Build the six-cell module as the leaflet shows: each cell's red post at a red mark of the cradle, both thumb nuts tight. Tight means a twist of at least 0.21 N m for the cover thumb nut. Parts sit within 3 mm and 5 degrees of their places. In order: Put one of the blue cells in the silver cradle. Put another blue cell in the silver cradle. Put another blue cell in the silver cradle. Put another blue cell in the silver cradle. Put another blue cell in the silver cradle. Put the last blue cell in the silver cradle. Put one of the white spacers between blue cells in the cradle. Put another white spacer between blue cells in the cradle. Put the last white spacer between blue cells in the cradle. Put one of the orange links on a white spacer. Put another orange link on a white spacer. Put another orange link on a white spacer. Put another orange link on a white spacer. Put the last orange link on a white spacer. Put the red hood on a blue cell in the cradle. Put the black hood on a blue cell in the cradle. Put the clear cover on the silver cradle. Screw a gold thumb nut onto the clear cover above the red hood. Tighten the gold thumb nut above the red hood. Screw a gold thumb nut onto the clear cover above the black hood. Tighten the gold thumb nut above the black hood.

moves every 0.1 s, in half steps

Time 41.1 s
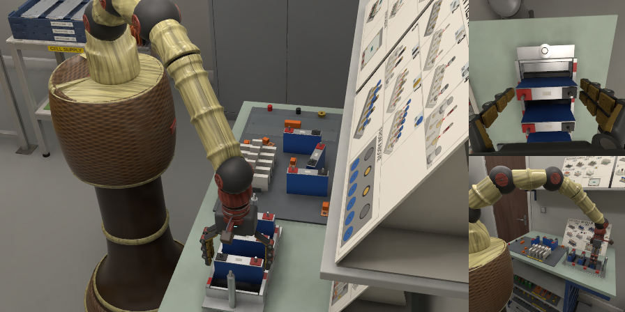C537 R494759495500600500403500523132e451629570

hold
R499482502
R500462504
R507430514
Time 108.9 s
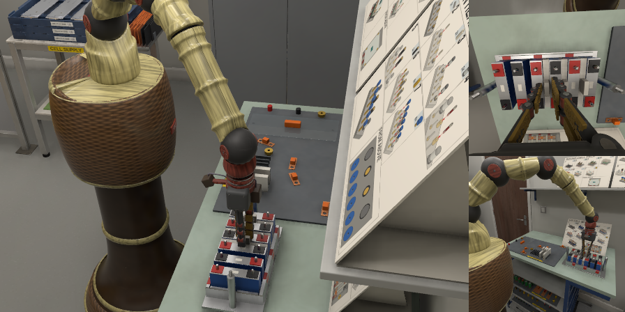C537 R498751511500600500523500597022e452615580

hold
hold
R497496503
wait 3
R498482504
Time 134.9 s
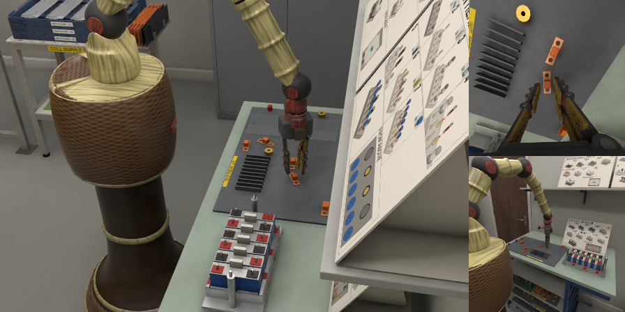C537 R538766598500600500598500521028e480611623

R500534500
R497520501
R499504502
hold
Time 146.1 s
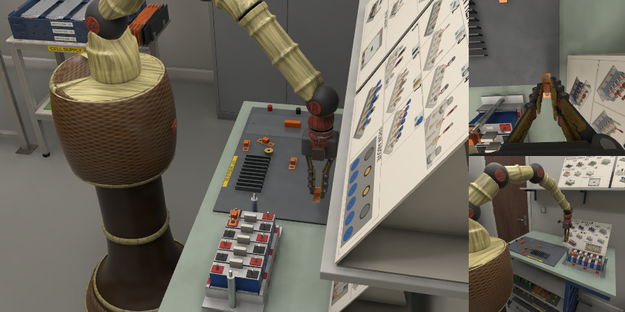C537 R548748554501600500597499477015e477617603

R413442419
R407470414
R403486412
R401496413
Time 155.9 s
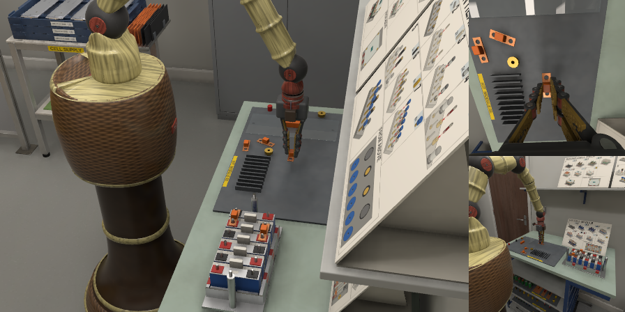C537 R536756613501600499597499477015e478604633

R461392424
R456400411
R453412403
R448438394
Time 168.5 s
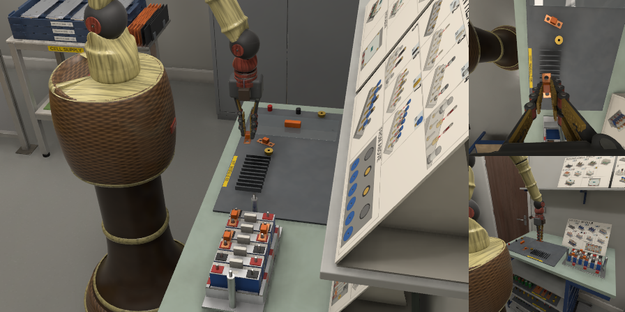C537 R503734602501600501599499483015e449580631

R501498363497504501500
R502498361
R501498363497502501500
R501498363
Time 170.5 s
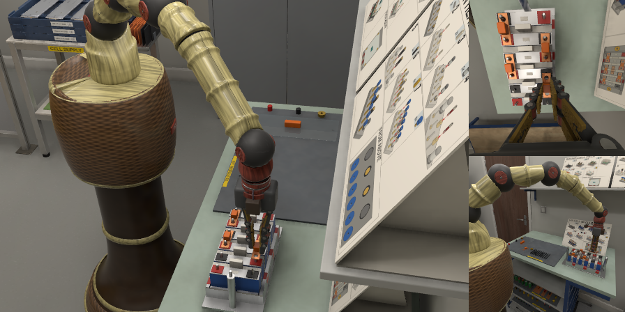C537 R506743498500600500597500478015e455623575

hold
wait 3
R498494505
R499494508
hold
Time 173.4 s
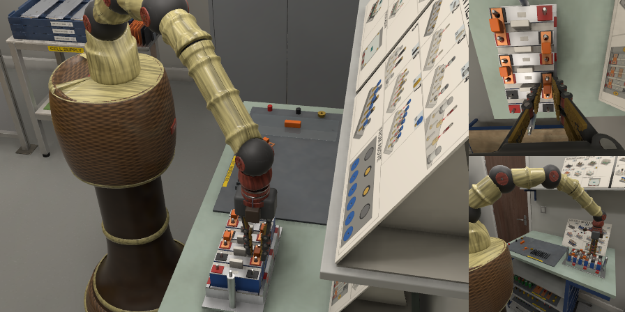C537 R506749499500600500597500478023e455626574

hold
R499492502
R498480504
R498462505498500499505
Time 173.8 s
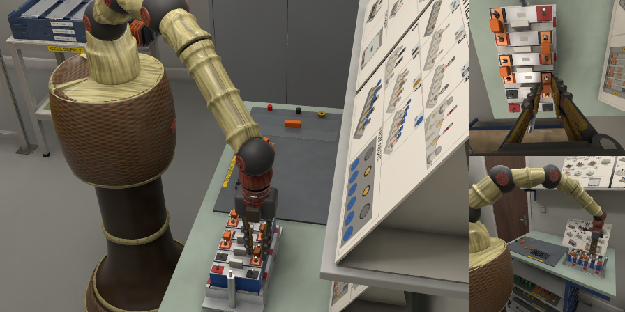C537 R506748499500600500597500478023e455625575

R499438517498498499500
R501424533500494500500
R504440565500486500500
R505470598502478501500
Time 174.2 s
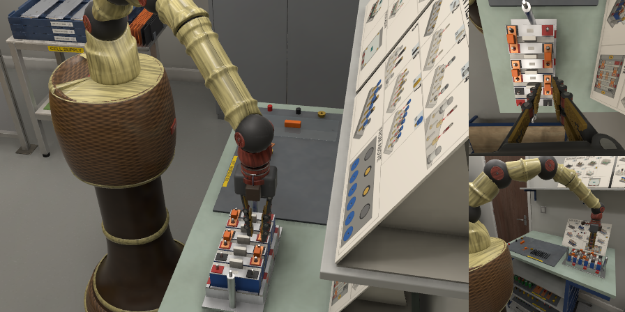C537 R506736505501600499598499482025e454614581

R507490623502472501500
R510492633502470501500
R509494639500470500500
R509496639500470500500
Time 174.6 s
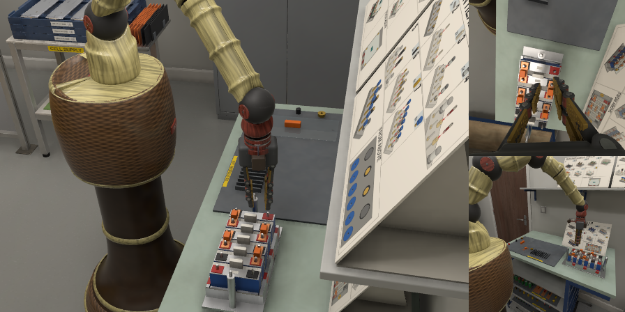C537 R509735532500600499600500503028e454601595

R509496639502468501500
R509496639504468502500
R510496637502468501500
R510496637502470501500
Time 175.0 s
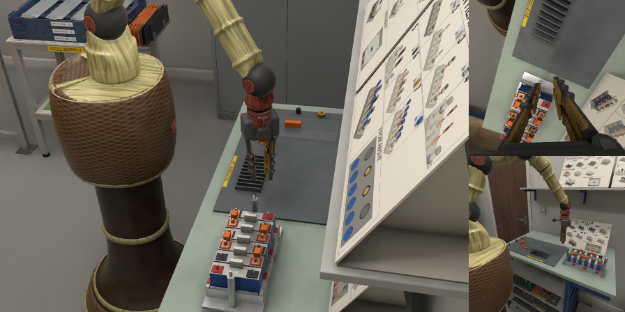C537 R511735560500600499597500525028e455592610

R509496639502470501500
R509496639502468501500
R509496639503468499500
R510496637503468499500
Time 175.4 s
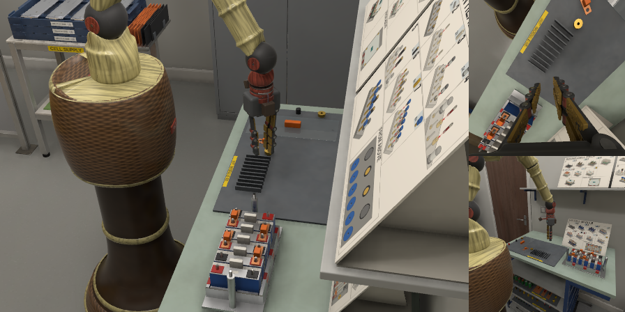C537 R513735589500600499589501546028e455586624

R510498637502470501500
R512498638502470501500
R512502638504470500500
R511508636503468499500
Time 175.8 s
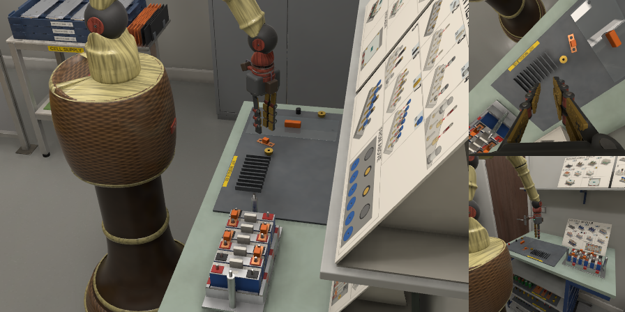C537 R516736617500600499577501564028e456583639

R510528631502470501500
R510550622502472501500
R508572602504476500500
R506584577504482500500
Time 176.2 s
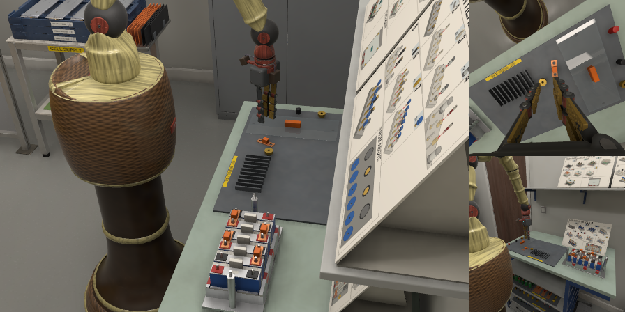C537 R518745642499600498562502578028e463587650

R501582544503490499500
R501568518
R499542502
R498518499
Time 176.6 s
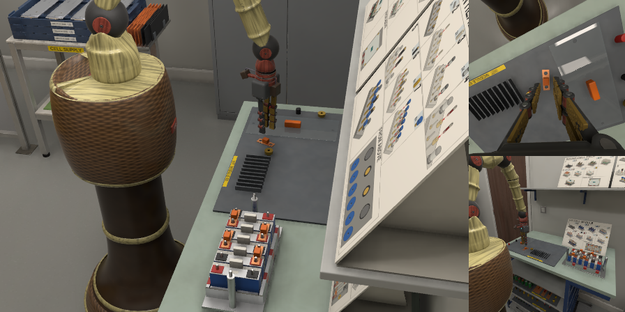C537 R518760648499600499559501581028e472597653

R498504499
hold
hold
hold
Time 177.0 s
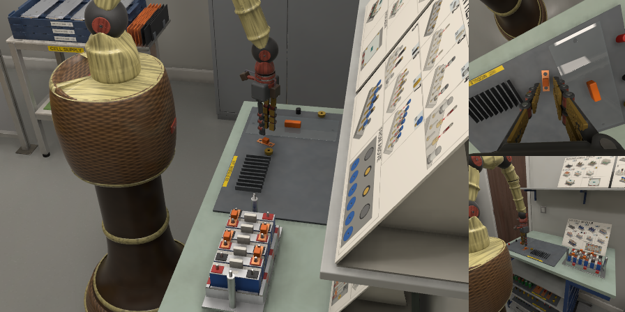C537 R518761649500600499559501581028e472598653

hold
hold
R498496495
R497496492
hold
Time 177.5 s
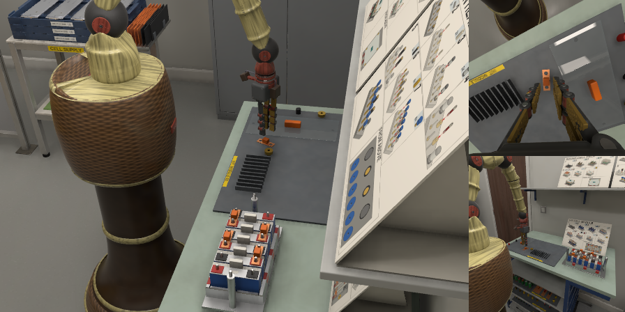C537 R518761648500600499559501581028e472598652

R497498497
hold
hold
R496504498
R496512500500498500500
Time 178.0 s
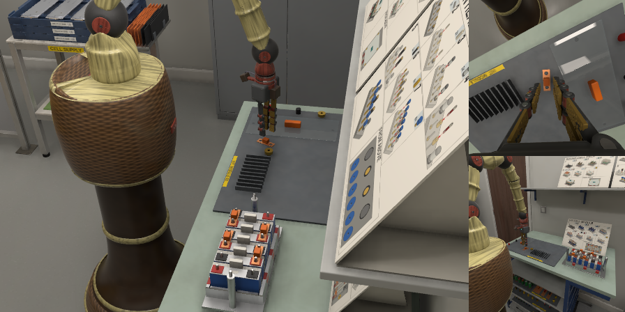C537 R518762648500600499559501581028e473598652

R494528499
R496538498
R496536498
R499522497501500498500
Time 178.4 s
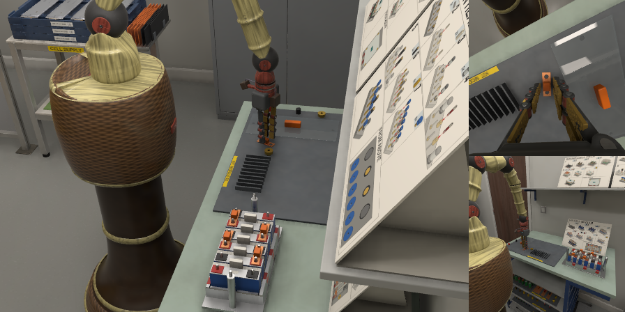C537 R518769648499600499558501581028e476603652

hold
R496498498
hold
R498496499500500500472
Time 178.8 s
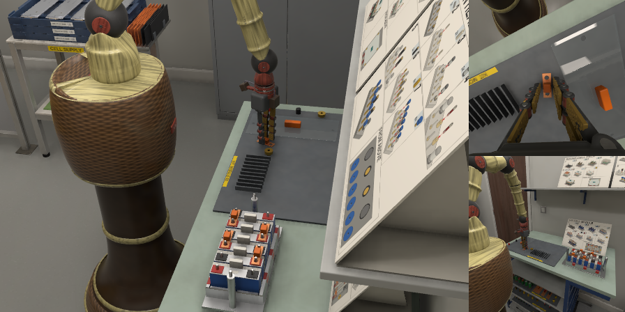C537 R518770648500600500558500581028e477604652

hold
hold
hold
hold
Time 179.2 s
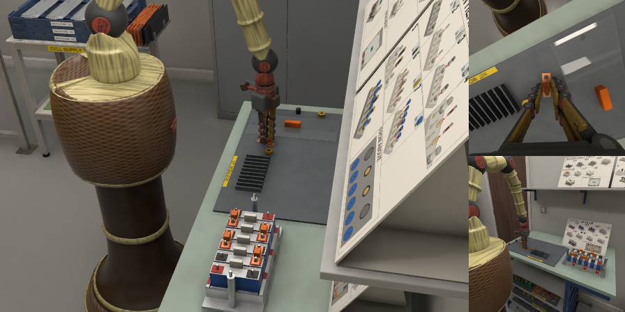C537 R518770648500600500558501581016e477604652

hold
hold
hold
R498498499
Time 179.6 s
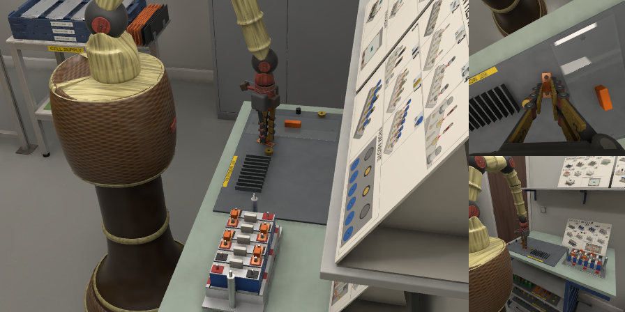C537 R518770648500600500558500581015e477604652

hold
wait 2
R497484497
R497466492
R493430475500506500500
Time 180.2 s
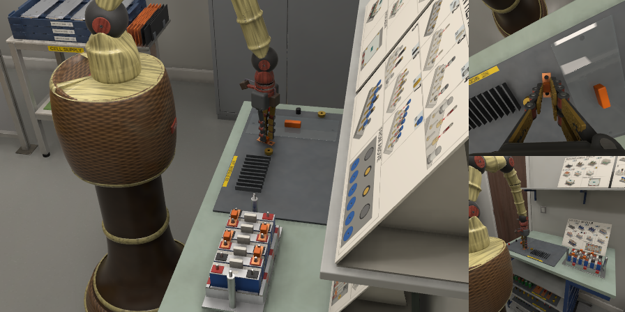C537 R518767647500600499558500582015e475602652

R487402455500510500500
R481384428500516500500
R475388406502520501500
R474404390501524503500
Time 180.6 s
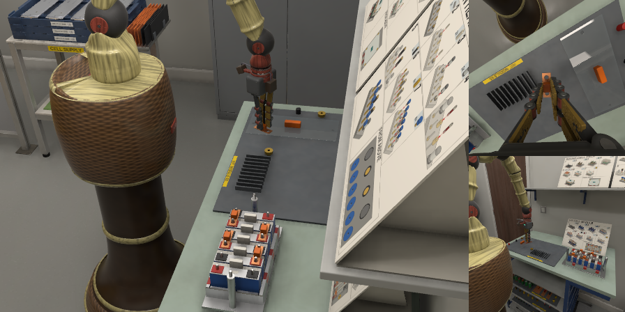C537 R515746634501600500566499575015e461587645

R473426381499526502500
R471458372498528504500
R468480364497530503500
R465496360497532501500
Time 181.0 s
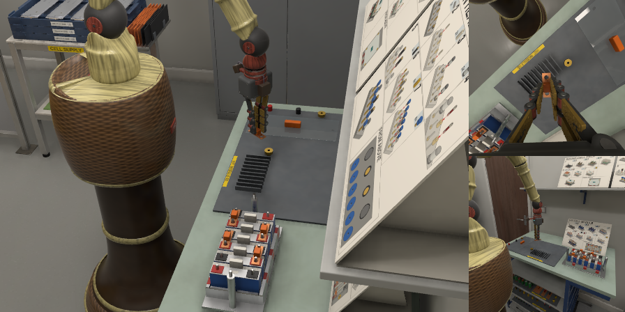C537 R509736609500600501579499561015e453582634

R466498358497532501500
R464498358497532501500
R464498358497532501500
R465498360497532501500
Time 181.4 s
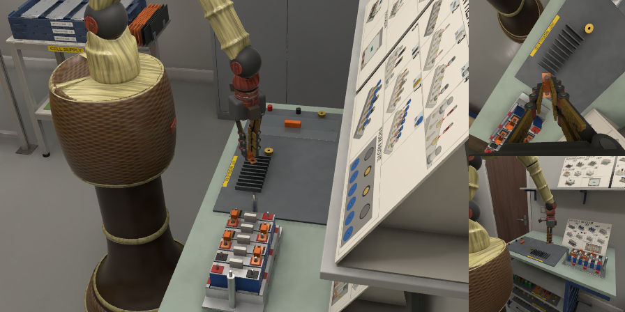C537 R502736579501600501591499542015e450585619

R465498360497532501500
R467498361497530501500
R467498361497530501500
R467498361497532501500
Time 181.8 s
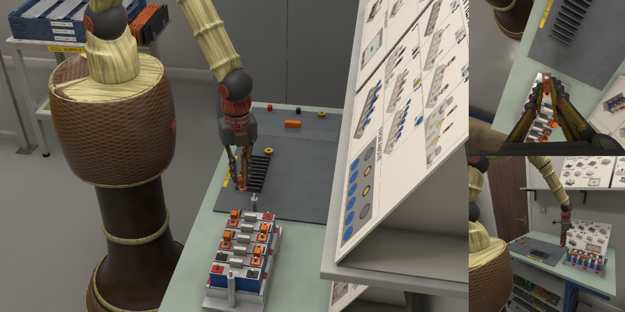C537 R496736550500600501598500521015e447591604

R465498360497532501500
R465498360497532501500
R464498362497532501500
R466498363496532500500
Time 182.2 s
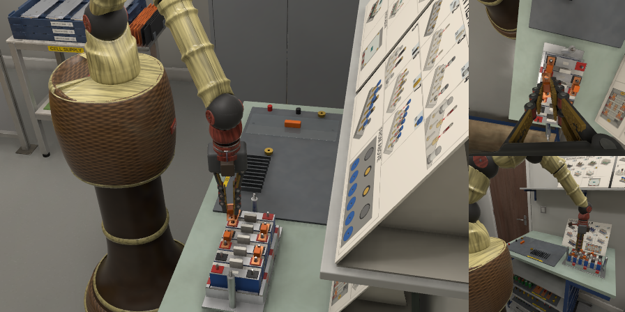C537 R489736521500600501600500499015e445600589

R469498366496530498500
R472498385498526499500
R476502409498520499500
R485516445497514501500
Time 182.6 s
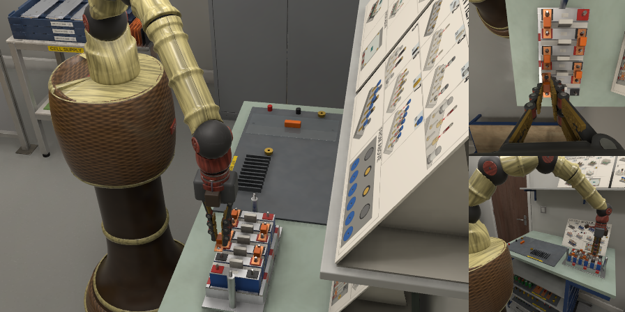C537 R484736497500600501598500480015e442611576

R493528475
R497532497
R497522501
R497510503
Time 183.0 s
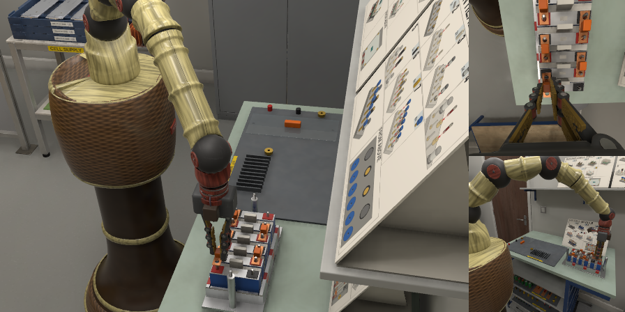C537 R483742493500600500597500477015e443617573

hold
hold
hold
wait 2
R500496504
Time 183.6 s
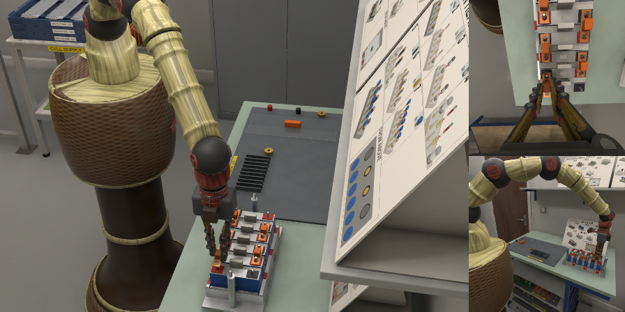C537 R483743493500600500597500477015e443617573

R499494506
R499494508
hold
hold
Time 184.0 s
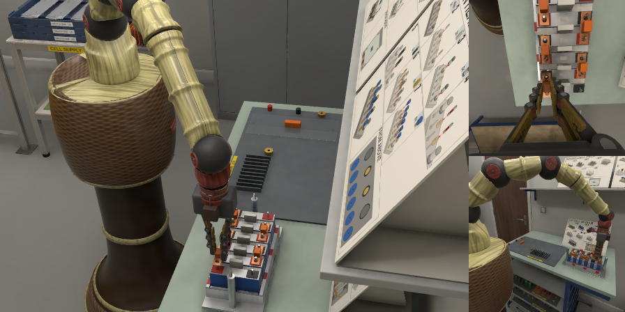C537 R483743494500600500597500477015e443616573

hold
R497502501
R497508501
R497518501
R497522501
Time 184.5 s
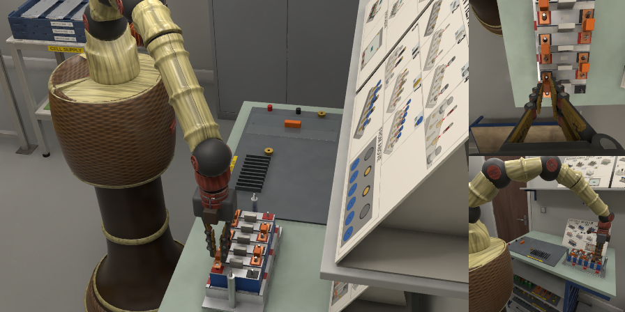C537 R483745494500600500597500477015e443618572

R497520501
R497512503498500499500
hold
R498504504
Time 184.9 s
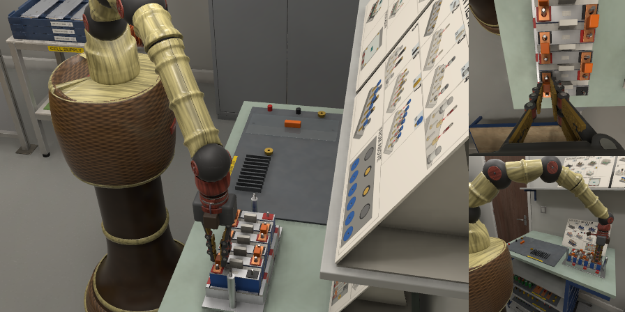C537 R483748493500600500597500477015e443620571

hold
hold
R498504504500500500510
R498504504500500500508
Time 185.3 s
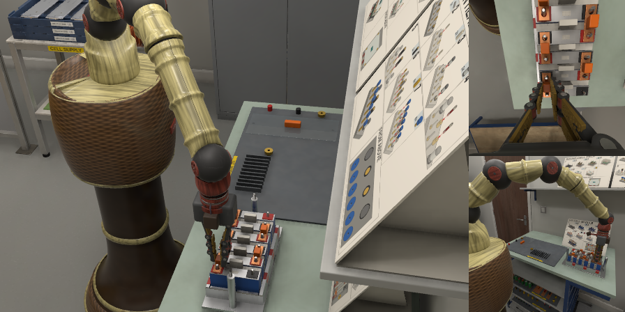C537 R483748493500600500597500477015e443620571

Re505502493
hold
hold
hold
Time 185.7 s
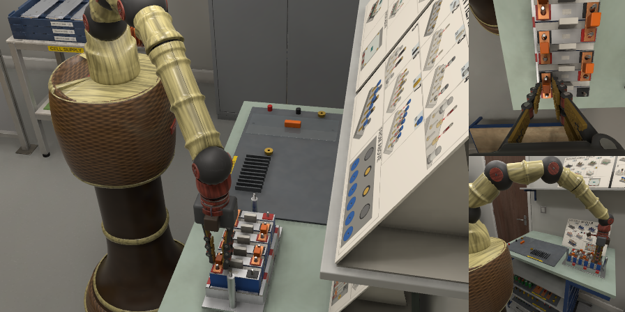C537 R483749493500600500597500477023e444620571

hold
hold
hold
hold
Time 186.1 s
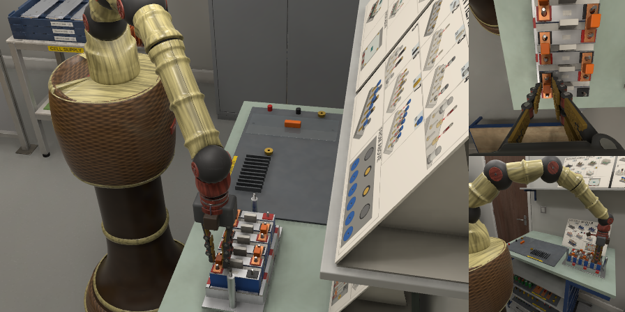C537 R483749493500600500597500477023e443620571

hold
hold
R498480504
R499466508500500500509
R502452525
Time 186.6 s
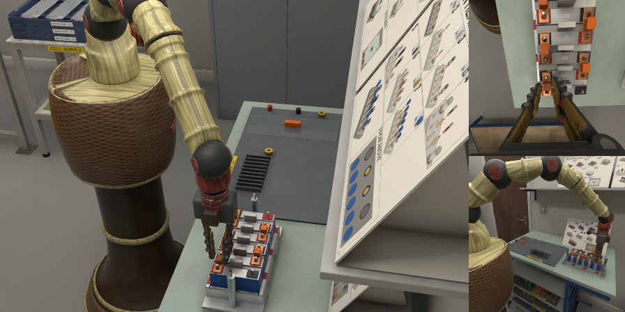C537 R483745494500600500597500477023e443618572

R506456551
R514468583
R521486612
R524496630500500500500
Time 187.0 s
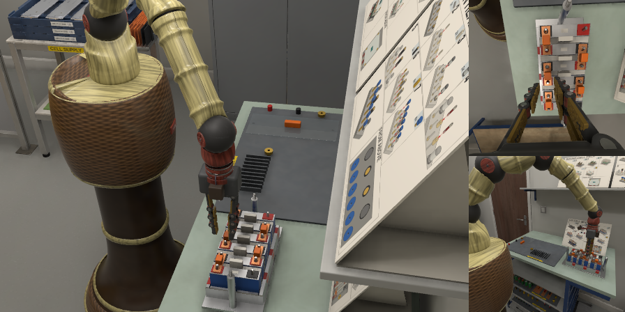C537 R487741512500600499597500477032e444606581

R525496633
R524494635
R524496635
R524496635
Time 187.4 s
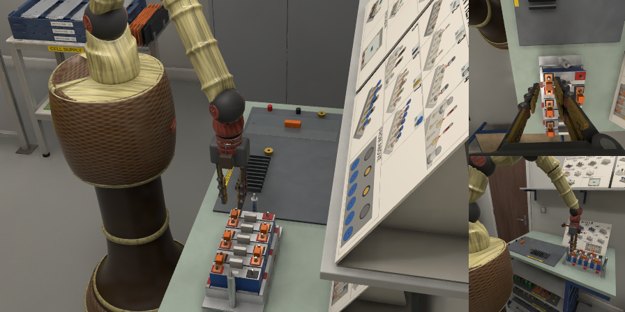C537 R492741540500600499597500477032e447596596

R524496635
R524496635
R526496636
R526496636
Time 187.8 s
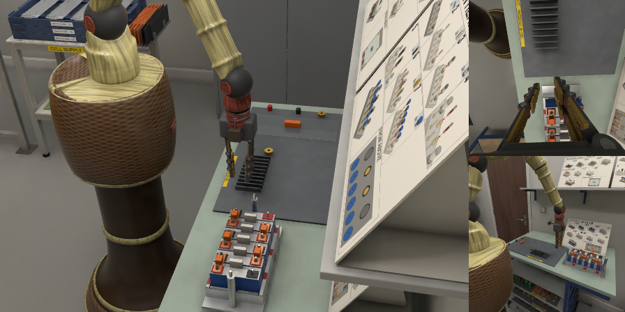C537 R498741568500600499597500477032e450589610

R525496633
R524496635
R527496634
R526496636
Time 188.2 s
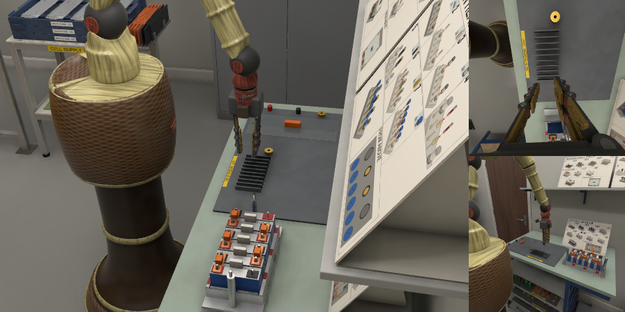C537 R503740595500600499597500477032e453585624

R527498634
R527496634
R527496634
R526496636
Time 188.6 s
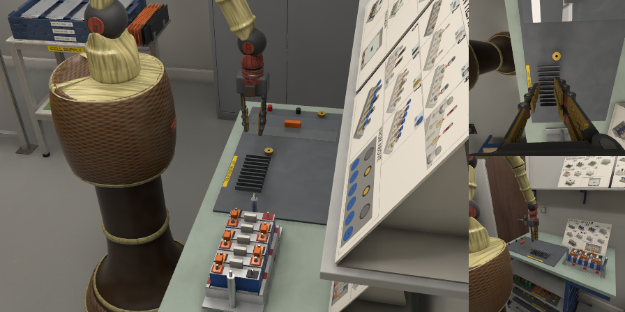C537 R509740623500600499597500477032e455583639

R527498634
R527498634
R525498633
R528496632
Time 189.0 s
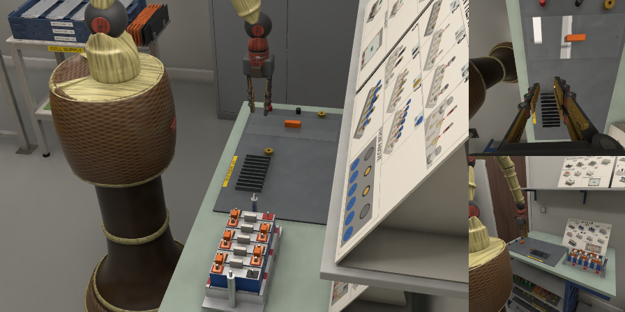C537 R514740651500600498597500477032e458582653

R528496632
R528498632
R526500631
R526510629
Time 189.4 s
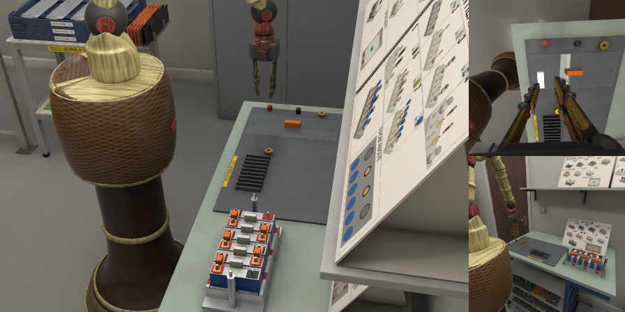C537 R519741678500600499597500477032e461584668

R526524625503500499500
R522548605
R518566580
R509572545
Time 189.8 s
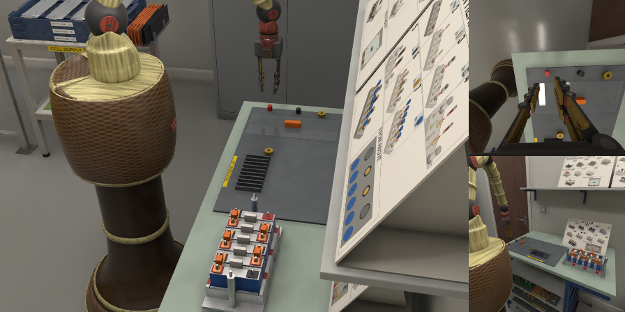C537 R524752698500600498597500478032e468593681

R505564519
R501542503
R499522497
R499506497
